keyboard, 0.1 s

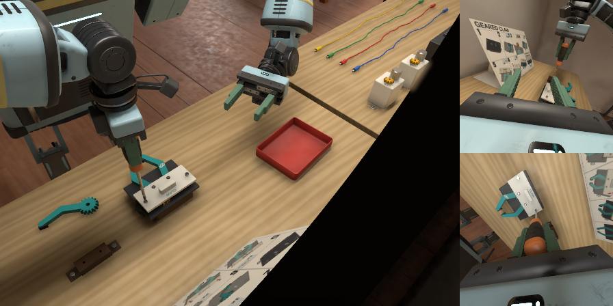R -169 476 436, 0 100 0, 45 0 -89, 29. L 38 491 580, -48 0 -88, -88 1 48, 60. Base. Camera 688, 1 74 68, 100 -2 0

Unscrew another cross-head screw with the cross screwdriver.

R> a1 e11 x29
